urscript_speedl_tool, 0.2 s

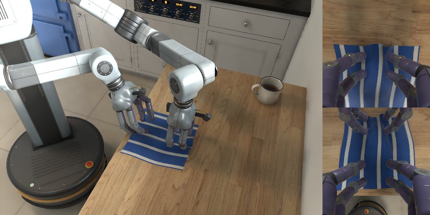R -65 799 676, 44 88 -16, -35 0 -94, 44, tips 22 -32 176, 22 31 176, -22 31 176, -22 -31 176. L 69 815 626, 0 100 0, -34 0 -94, 44, tips 22 31 176, 22 -32 176, -22 -31 176, -22 31 176. Camera 1757, 0 73 69, 100 0 0

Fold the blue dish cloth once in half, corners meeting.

speedl(in_tool([-0.009, 0.005, 0.020, 0.00, 0.00, 0.00]), a=5) # right
rq_move(181) # right
set_thumb([0.000, 0.000, 0.000]) # right
set_index([0.000, 0.000, 0.000]) # right
set_middle([0.000, 0.000, 0.000]) # right
set_ring([0.000, 0.000, 0.000]) # right
speedl(in_tool([-0.001, 0.011, 0.057, 0.00, 0.00, 0.00]), a=5) # left
rq_move(181) # left
set_thumb([0.000, 0.000, 0.000]) # left
set_index([0.000, 0.000, 0.000]) # left
set_middle([0.000, 0.000, 0.000]) # left
set_ring([0.000, 0.000, 0.000]) # left
